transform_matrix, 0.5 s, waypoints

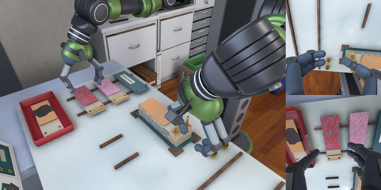R 590 -97 88, 0 0 -100, -100 0 0, 71, tips 0 -45 145, 12 44 146, -12 44 147. L 500 289 104, 0 1 -100, 0 -100 -1, 34, tips 0 26 129, 12 -25 131, -12 -25 131. Base. Camera 749 465 446, -46 -66 -60, -81 59 -3
right matrix: 0.002 -1.000 0.001 0.590 -1.000 -0.002 0.003 -0.097 -0.003 -0.001 -1.000 0.088; gripper: 0.071; thumb: 0.000 -0.045 0.145; index: 0.012 0.044 0.146; middle: -0.012 0.044 0.147
left matrix: 1.000 0.003 0.000 0.500 0.003 -1.000 0.009 0.289 0.000 -0.009 -1.000 0.104; gripper: 0.034; thumb: 0.000 0.026 0.129; index: 0.012 -0.025 0.131; middle: -0.012 -0.025 0.131
base: 0.000 0.000 0.000

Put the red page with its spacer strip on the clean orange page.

right matrix: 0.011 -1.000 0.000 0.595 -1.000 -0.011 0.003 -0.103 -0.003 0.000 -1.000 0.042; gripper: 0.072; thumb: 0.000 -0.046 0.145; middle: -0.012 0.043 0.147
left matrix: 1.000 0.002 0.000 0.514 0.002 -1.000 0.001 0.315 0.000 -0.001 -1.000 0.104; thumb: 0.000 0.027 0.130
